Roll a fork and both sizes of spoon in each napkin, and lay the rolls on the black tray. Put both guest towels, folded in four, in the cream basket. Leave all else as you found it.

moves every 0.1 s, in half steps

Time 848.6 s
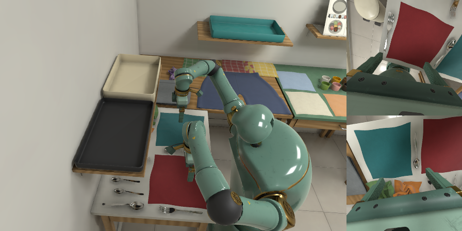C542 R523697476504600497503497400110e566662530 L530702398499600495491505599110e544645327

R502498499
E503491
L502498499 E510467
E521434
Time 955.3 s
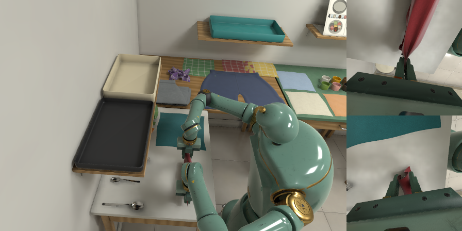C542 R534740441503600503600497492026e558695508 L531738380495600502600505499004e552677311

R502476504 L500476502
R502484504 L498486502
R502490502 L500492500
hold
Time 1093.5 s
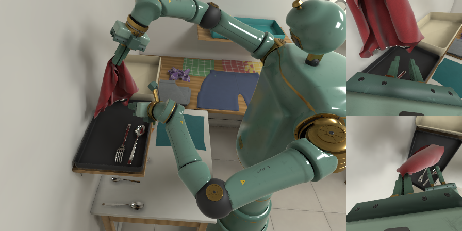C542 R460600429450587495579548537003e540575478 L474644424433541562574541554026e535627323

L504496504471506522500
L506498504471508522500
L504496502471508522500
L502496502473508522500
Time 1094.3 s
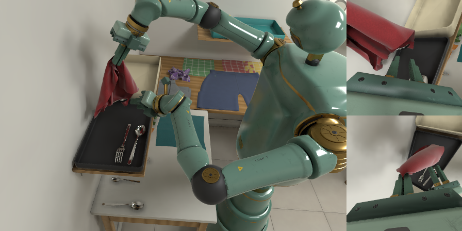C542 R460600429450587495579548537003e540575478 L475643426426541553559578521026e532620328

L496502508471508522500
L495502510471506524500
L497504512473506522500
L497502512473508522500
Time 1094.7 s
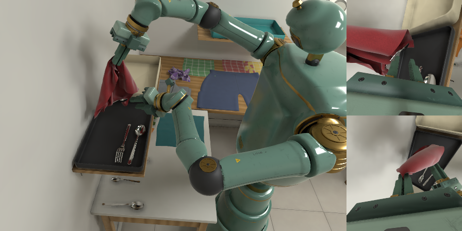C542 R460600429450587495579548537003e540575478 L474643428422540549547588504026e530617332

L497502512473508522500
L497502510473506522500
L497502510473506522500e495486522
L495502512471508522500e495482522
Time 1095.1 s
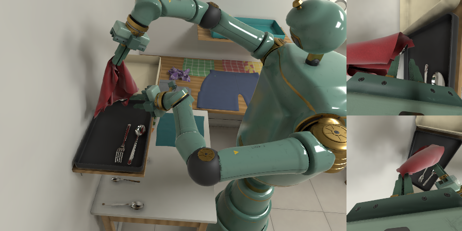C542 R460600429450587495579548537003e540575478 L473644431418536545530593480026e529615337

L495502512471508522500e495484524
L495502512473506522500e497488522
L496500508481504517500
L498500504487504511500
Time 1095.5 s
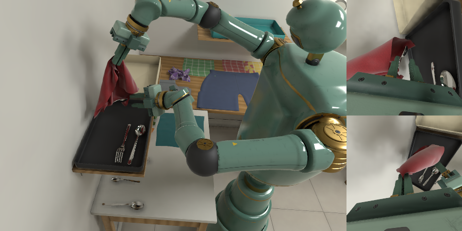C542 R460600429450587495579548537003e540575478 L472645433415532543516592463026e528612342

hold
L500498500498500502500
hold
hold
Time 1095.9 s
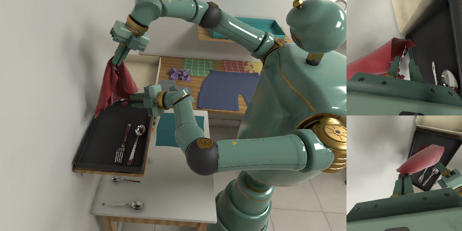C542 R460600429450587495579548537003e540575478 L471645433415532542515591461026e528612343

L498500502
L494504504
L488508509
L483510511
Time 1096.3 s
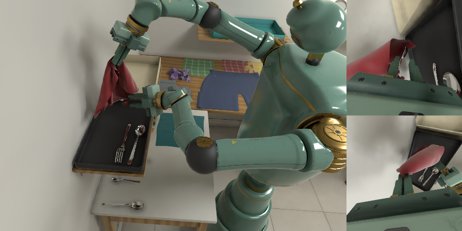C542 R460600429450587495579548537003e540575478 L470645434415532542515591461026e528612344

L481510513
L481508513
L481508513
L481508513
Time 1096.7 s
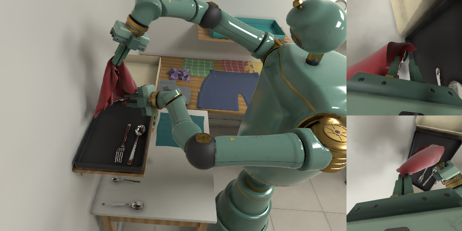C542 R460600429450587495579548537003e540575478 L465648437415532542515591461026e528614348

L483508513
L485506513
L486504509
L490502507
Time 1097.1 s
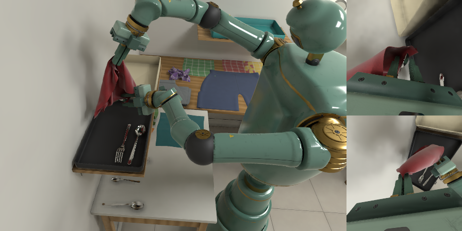C542 R460600429450587495579548537003e540575478 L461649439415532542515591461026e528614352

hold
hold
hold
L500498500500500500496
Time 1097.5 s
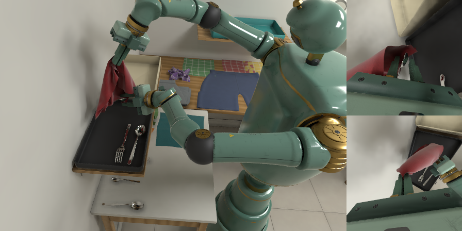C542 R460600429450587495579548537003e540575478 L461650440415532542515591461026e528615352

hold
L502498500500500500496
L502498500500500500496
L502498498500500500496
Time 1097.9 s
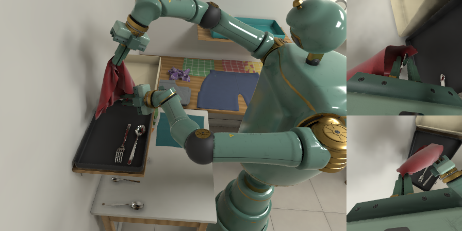C542 R460600429450587495579548537003e540575478 L461649440415532542515591461016e528614352

L502498500500500500496
L500500500500500500496
L500500500500500500496
L502498500500500500497
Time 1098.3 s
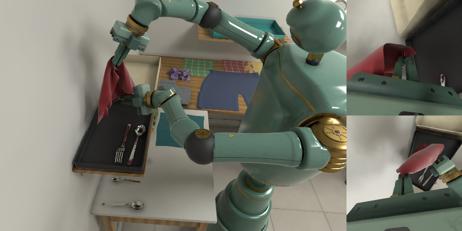C542 R460600429450587495579548537003e540575478 L460650440415532542515591461010e528615352

L502498500500500500497
hold
L502500500500500500497
hold
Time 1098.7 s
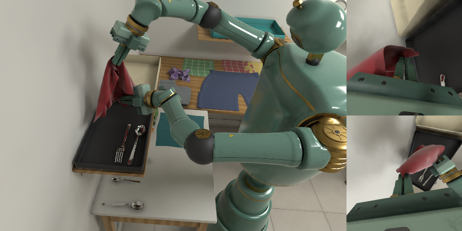C542 R460600429450587495579548537003e540575478 L461649440415532542515591461006e528615352

hold
L500498500500500500506
hold
hold
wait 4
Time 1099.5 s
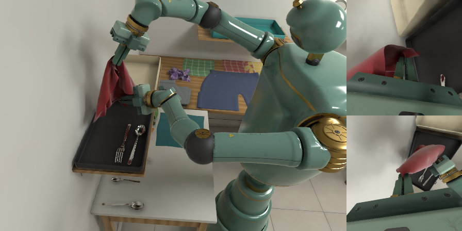C542 R460600429450587495579548537003e540575478 L460649440415532542515591461006e528614353

R500498494
R499498488 L502498502
R497498478 L504500502
R496498470 L504500504
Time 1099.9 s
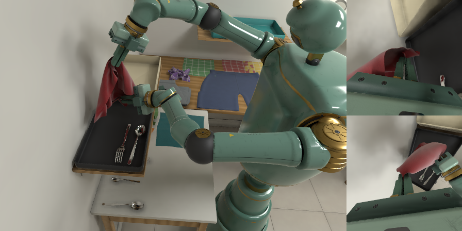C542 R460600426450587495579548537003e540575476 L461649440415532542515591461006e529615353

R496498468 L504500506
R496496468 L504498506
R496496468 L506498508
R496496470 L506498508
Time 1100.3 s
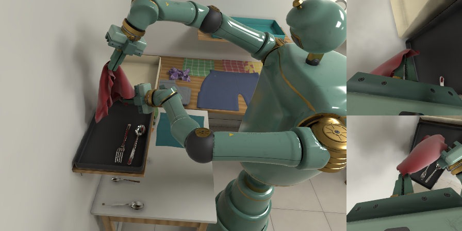C542 R458599419450587495579548537003e540575468 L462649442415532542515591461006e529615354

R496496470 L506498508
R498494470 L504498506
R500494468 L504500506
R500494468 L506500504
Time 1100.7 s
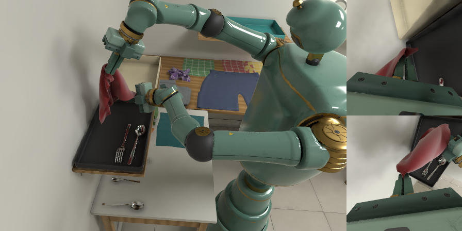C542 R458599412450587495580548537003e540575460 L462649443415532542515591461006e529615355

R500494468 L506500504
R500494468 L506500504
R500492468 L506500506
R498492468 L506498508
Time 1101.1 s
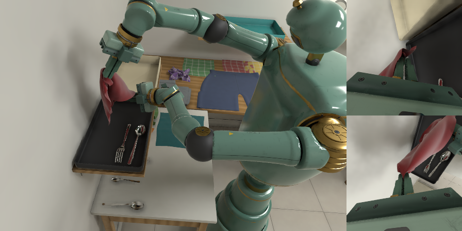C542 R457598406451587495580548537003e542575449 L463649444415532542515591462006e529615355

R499492474e527510410 L506500508
R503496484e529510416 L506502506
R506496492e521508451 Le502494504
Re507502480
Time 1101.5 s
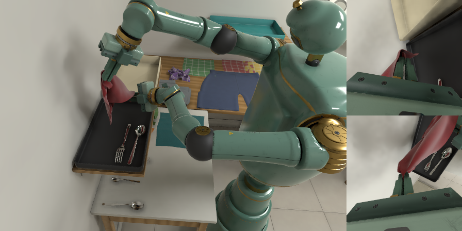C542 R457598403450587495580548537003e547578434 L464649444415531542515591462006e529615356

hold
hold
L504504504
hold
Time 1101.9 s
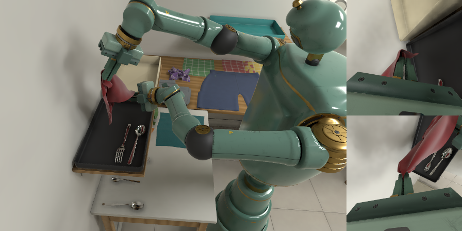C542 R457598403450587495580548537003e547578433 L464649444415531542515591462006e529615356

hold
hold
hold
hold
hold
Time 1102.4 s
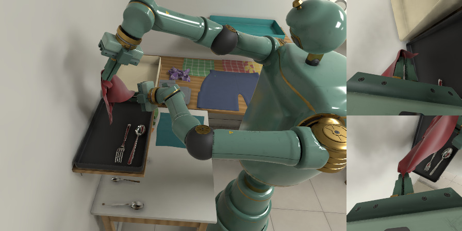C542 R457598403450587495580548537003e548578433 L464649444415531542515591462006e529615356

R502492496498500502500e484488537 L504504504
R502490494496500504500e470484574 L508504508
R502490496492502506500e472484576 L511506513
R502482492489504511500e482490563 L513506517
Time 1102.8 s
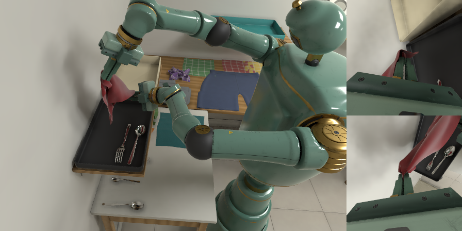C542 R457597403448585493579551534003e544576444 L465649445415531542514591462006e529615357

R503480488489504511500e489494545 L515508515
R503478486489504511500e492494535 L517508513
R501478488489504511500 L517508513
R500480494489504511500 L515504513
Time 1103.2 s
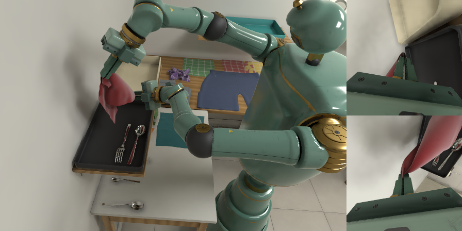C542 R457593400441580488576560526003e541575453 L468650448415532542515591461006e529615358

R500484496487504511500 L513502515
R502486496486506509500 L513502515
R502486494488506509500 L513502511
R502488492488504509500 L512498507
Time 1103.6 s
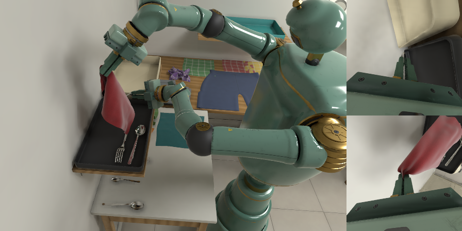C542 R457590399435575483572567518003e540575458 L470651451415532542515591461006e530616361

R500490494490504507500 L510498507
R500494496494502504500 L506498508
hold
hold
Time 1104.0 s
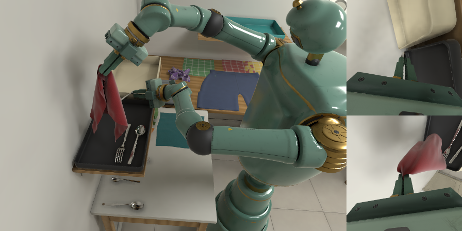C542 R457590398433572481571569514003e540575461 L471650452415532542515591461006e530617362

R502498500
hold
L502498500
hold
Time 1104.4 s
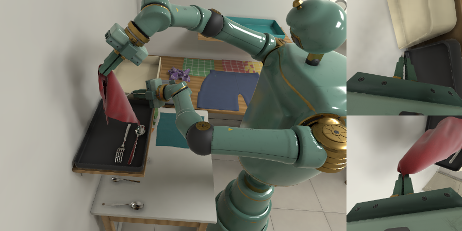C542 R457590398433572482571569514003e540575461 L471650452415532542515591461006e530617362

hold
hold
hold
hold
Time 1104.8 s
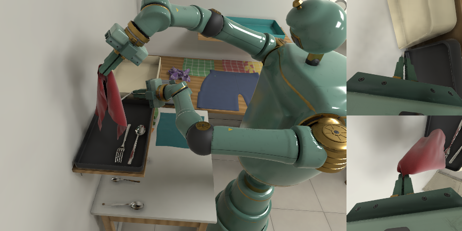C542 R457590398433572482571569514003e540575461 L471650452415532542515591461006e530617362

hold
hold
hold
hold
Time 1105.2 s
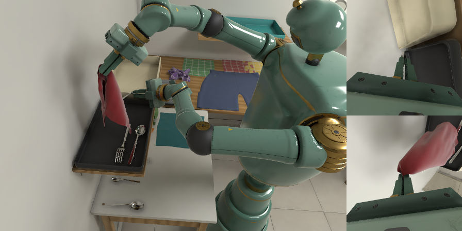C542 R457590398433572482571569514003e540575461 L471650452415532542515591461006e530617362

hold
hold
hold
hold
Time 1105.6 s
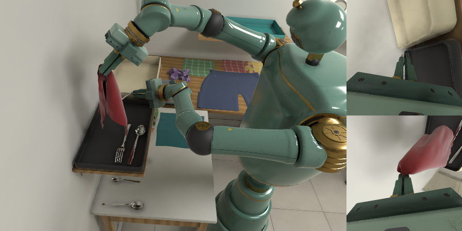C542 R457590398433572482571569514003e540575461 L471650452415532542515591461006e530617362

hold
hold
hold
hold
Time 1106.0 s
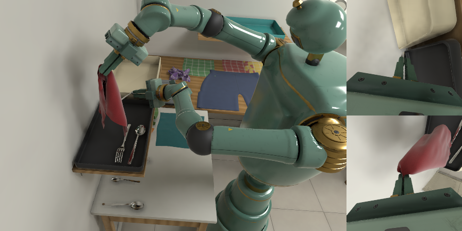C542 R457590398433572482571569514003e540575461 L471650452415532542515591461006e530617362

hold
hold
hold
hold
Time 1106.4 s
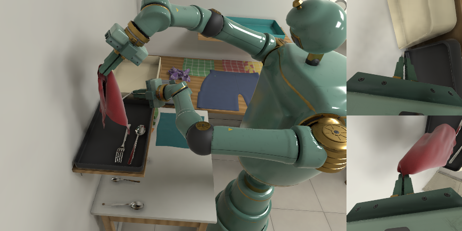C542 R457590398433572482571569514003e540575461 L471650452415532542515591461006e530617362

hold
hold
hold
hold
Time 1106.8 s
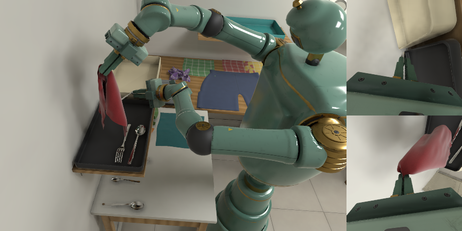C542 R457590398433572482571569514003e540575461 L471650452415532542515591461006e530617362

hold
hold
hold
hold
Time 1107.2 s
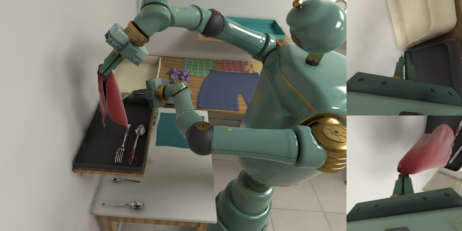C542 R457590398433572482571569514003e540575461 L471650452415532542515591461006e530617362

hold
hold
hold
hold
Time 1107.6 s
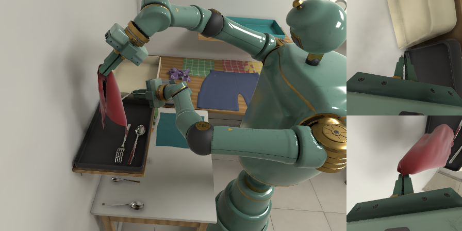C542 R457590398433572482571569514003e540575461 L471650452415532542515591461006e530617362

hold
hold
hold
hold
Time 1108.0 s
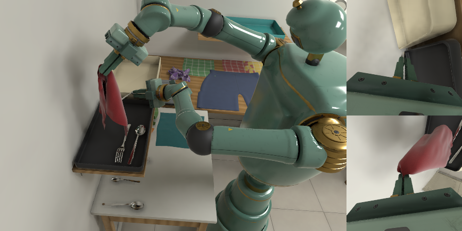C542 R457590398433572482571569514003e540575461 L471650452415532542515591461006e530617362

hold
L502500500500500496500
R504498500500502502500 L506504498501498488500
R506496500 L508508496503498478500
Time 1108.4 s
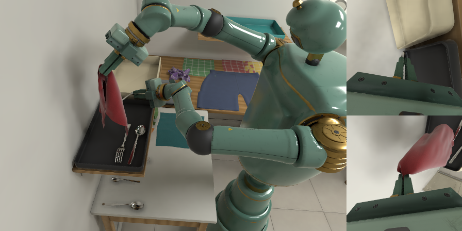C542 R458589398433572482570570514003e540575461 L472651451417537542521590462006e530616361

R508496500 L512510493504498472500
R508496500 L512510493506498468500
R508496500 L512510495506498466500
R510494499 L512510493504498466500
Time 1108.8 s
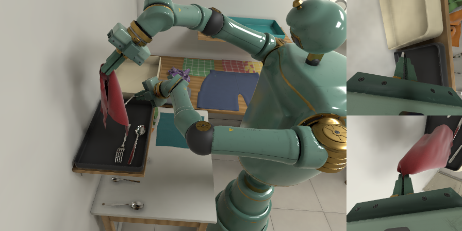C542 R459589398433572482570570514003e540575462 L474653450426551543540585466006e529614360

R510494499 L512512493502498466500
R508494500 L512514495496502468500
R508494502 L510518495490504471500
R510492503 L510520495484506473500
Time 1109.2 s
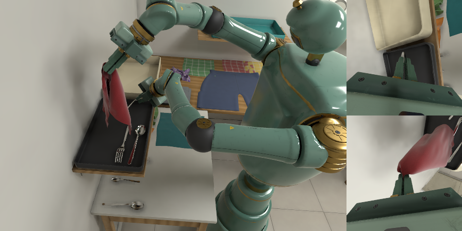C542 R461588399433572482570570514003e540574463 L476657449442570541560571463006e529612361

R512492505 L510520497482508473500
R510492505 L510520497483508477500
R508494504 L510520495485508481500
R508494502 L506520496491504488500
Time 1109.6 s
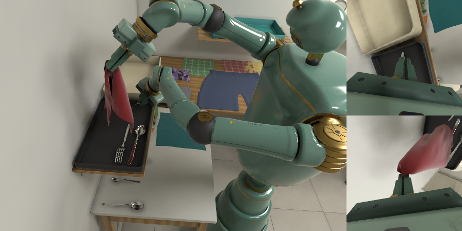C542 R462586400433572482570570514003e541573465 L477661448457583535567556452006e530611367

R508494502 L502520496
R508496504 L500522498500500498500
R506496506 L500520500
R504496504 L500514500
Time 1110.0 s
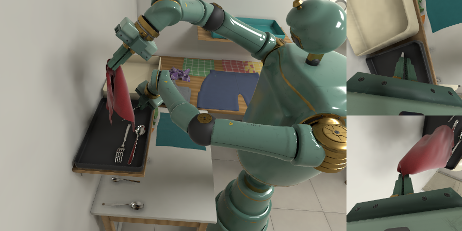C542 R464586400433572482570570514003e541572467 L477665448458584535568554451006e531614368

R504496502 L500510500e500498502
hold
hold
hold
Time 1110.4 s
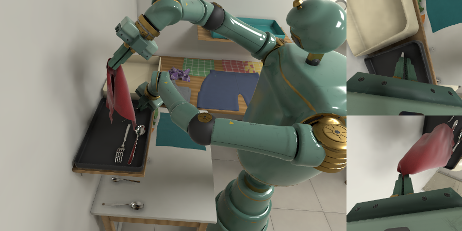C542 R464585401433572482570570514003e541572467 L477666448458584535568555451006e531614368

L502498500500500500514
L500498498500500500511
hold
L502500500
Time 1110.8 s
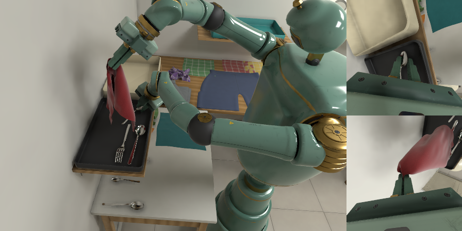C542 R464585400433572482570570514003e541572467 L477666448458584535568555451017e531614368

hold
hold
hold
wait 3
L504490498
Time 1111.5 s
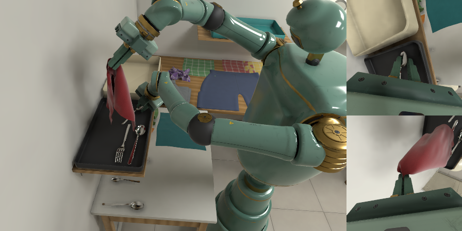C542 R464585400433572482570570514003e541572467 L477666448458584535568554451017e531614368

R502500500 L508482496
R504500500 L512470491
L517462489
L525458483506496498500
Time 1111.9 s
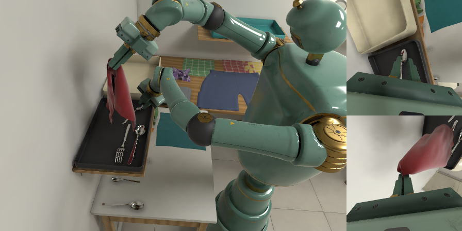C542 R464586401433572482570570514003e541572467 L479661447458584535568555451017e530610364

L529460474512490493500
L534460464519486489500
L538462458523484485500
L539462454525482485500
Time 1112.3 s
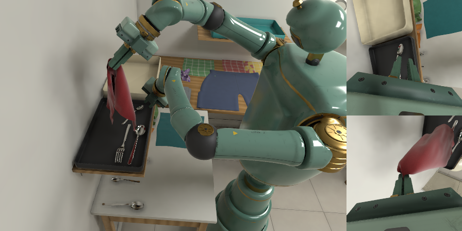C542 R464586401433572482570570514003e541572467 L486653440460582542576555465017e528607351

L537462452525482485500
R502500502 L535462450525482485500
L533466446525482483500
R502500504 L528474436525482483500
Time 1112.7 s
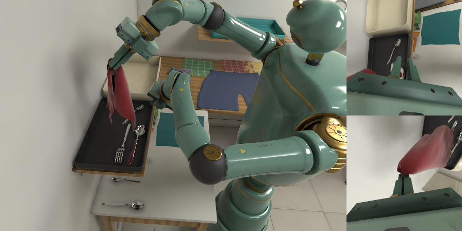C542 R464586401433572482570570514003e541572467 L494644427462576552586550489017e529606333

R504498504 L524482429525482485500
R504498506 L518486425525482485500
R504496506 L516486425525482485500
R502496506 L516486427525482485500
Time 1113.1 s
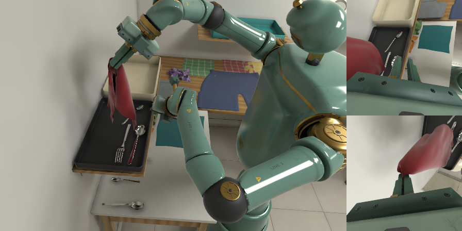C542 R465586402433572482570570514003e541572469 L498641411462570561591541509017e536610313

R502498506 L518486429525482485500
R504498508 L518486425525482485500
R509496510500500498500 L516486425525482485500
R515494517500500494500 L512488429525482485500
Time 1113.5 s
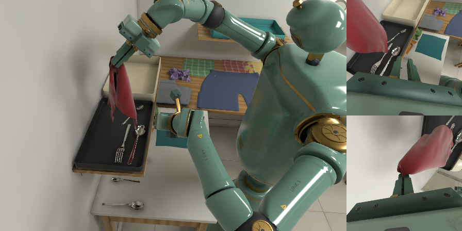C542 R466585404433572482571569514003e541572471 L502638395460562568592528528017e548613296

R522496527502502492500 L506492436525482485500
R524498533501502490500 L501496444525482485500
R528498536501502488500 L497500446525482485500
R530496536501502488500 L495500446525482487500
